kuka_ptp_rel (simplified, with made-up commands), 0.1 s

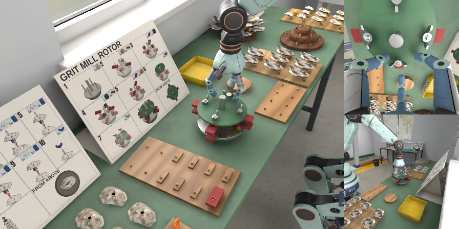R joints -19 21 100 -5 49 53, 450 160 852, 0 0 -100, 86 -51 0, 63, tips 0 -39 147, 35 20 147, -35 20 147. Torso joints 155. Base. Camera 200 930 1441, 39 -66 -65, -88 -47 -6

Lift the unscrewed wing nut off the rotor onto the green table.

PTP_REL {A1 -0.09, A2 -0.06, A3 0.16, A4 -0.03, A5 -0.10, A6 0.12}
GRIP(43.1)
SET_thumb({thumb_x 0.0, thumb_y 4.7, thumb_z 0.0})
SET_index({index_x -3.7, index_y -2.2, index_z 0.1})
SET_middle({middle_x 3.8, middle_y -2.2, middle_z 0.0})
